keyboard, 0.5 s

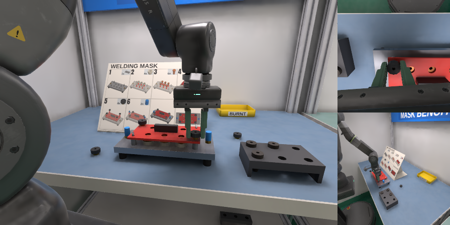R 67 179 424, 0 100 0, -100 0 9, 26. Base. Camera 265, 0 28 96, 100 2 0

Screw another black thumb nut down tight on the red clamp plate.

> q3 z10
